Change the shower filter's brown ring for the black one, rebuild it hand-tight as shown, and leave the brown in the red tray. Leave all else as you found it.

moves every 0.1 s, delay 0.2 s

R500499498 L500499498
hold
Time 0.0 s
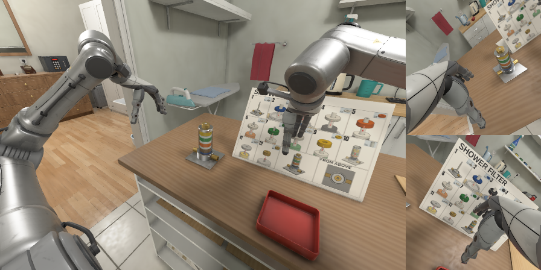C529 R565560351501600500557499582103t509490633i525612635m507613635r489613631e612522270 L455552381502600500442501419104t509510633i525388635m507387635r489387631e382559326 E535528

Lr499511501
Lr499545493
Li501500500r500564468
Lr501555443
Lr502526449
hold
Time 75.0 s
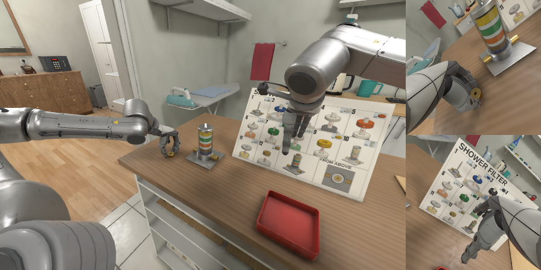C529 R565560351501600500557499582103t509490633i525612635m507613635r489613631e612522270 L467597389502600500442501418027t515472634i526428635m506429635r489454560e380533316 E535528

Lt499506500i500493500m500493500
Lt500502500i500498500r500501506
Lr500501505
Lr500502505
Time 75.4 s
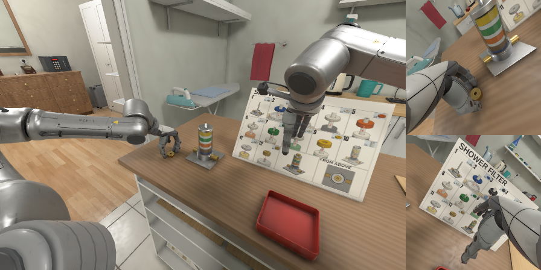C529 R565560351501600500557499582103t509490633i525612635m507613635r489613631e612522270 L467597389502600500442501418042t514479634i526420635m507420635r489455565e380533316 E535528

hold
hold
L500492499t499503500i500497500m500497500
L500483499t499507500i500493500m500493500
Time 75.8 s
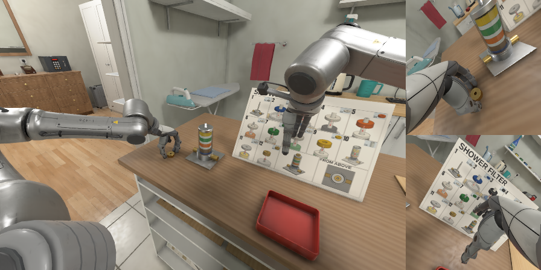C529 R565560351501600500557499582103t509490633i525612635m507613635r489613631e612522270 L467597389502600500442501418042t514478634i526420635m507420635r489457571e380533316 E535528

L500472498t498510500i500490500m500490500
L501465498t498511500i500489500m500489500
L502458499t498511500i500489500m500489500
L504455499t499509500i500491500m500491500
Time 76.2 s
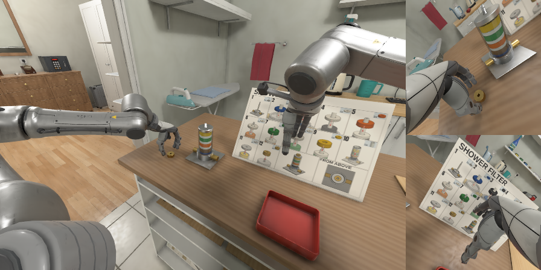C529 R565560351501600500557499582103t509490633i525612635m507613635r489613631e612522270 L467591389502600500442501418054t513484634i526414635m507414636r489457571e380533315 E535528

L511457499
L519460500
L527464501
L532467501
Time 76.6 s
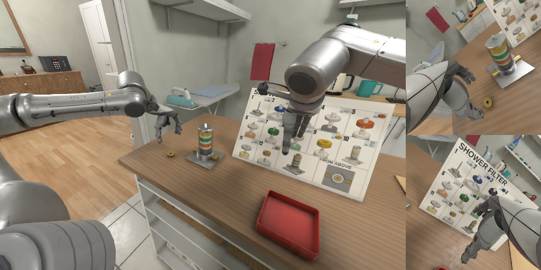C529 R566560351501600500557499582103t509490633i525612635m507613635r489613631e612522270 L469574389502600500442501418077t511496634i526402635m507402636r489457571e381531316 E535528

L534469501
L534471500
L538479497
L541488494
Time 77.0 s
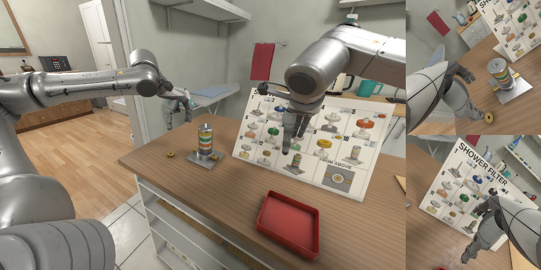C529 R565560351501600500557499582103t509490633i525612635m507613635r489613631e612522270 L481561390501600500442501418079t511496634i526402635m507401635r489457571e389523324 E535528

L543498491
L540506490
L526518492e517493510
L510527495
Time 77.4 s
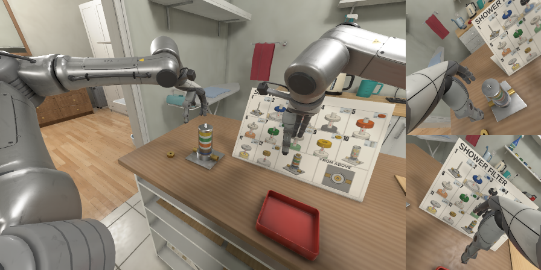C529 R565560351501600500557499582103t509490633i525612635m507613635r489613631e612522270 L497556388501600500442501418079t511496634i526402635m507401635r489457571e400515331 E535528

L501527497
L500521498
L500511499
hold
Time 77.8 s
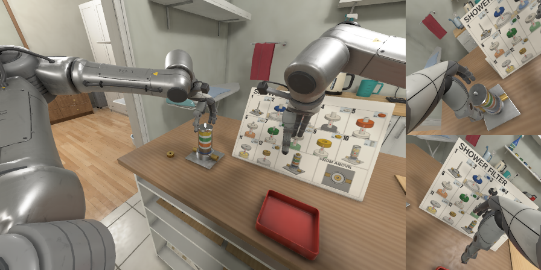C529 R565560351501600500557499582103t509490633i525612635m507613635r489613631e612521270 L504565387501600500442501418079t511496634i526402635m507401635r489457571e404514334 E535528

L500499498
L500499498
Lt500498500i500503500m500502500
L501499498t501495500i500506500m500505500
